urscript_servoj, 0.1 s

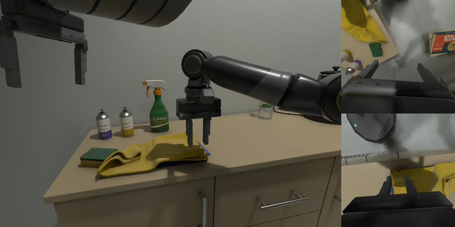R joints 17 -9 91 -8 -108 51, 486 -153 73, 0 0 -100, 73 69 0, 34. L joints 58 -5 61 -5 -112 26, 667 102 266, 10 12 -99, -21 97 9, 110. Torso joints 839. Camera 299 244 286, 55 -79 -29, -83 -56 -4
servoj([0.3019, -0.1518, 1.5868, -0.1422, -1.8765, 0.8878]) # right
rq_move(175) # right
servoj([1.0056, -0.0868, 1.0719, -0.0849, -1.9612, 0.4565]) # left
rq_move(0) # left
set_torso([0.839])

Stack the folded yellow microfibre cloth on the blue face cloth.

servoj([0.2904, -0.1478, 1.5932, -0.1404, -1.8737, 0.8835]) # right
servoj([1.0060, -0.0865, 1.0703, -0.0847, -1.9600, 0.4565]) # left
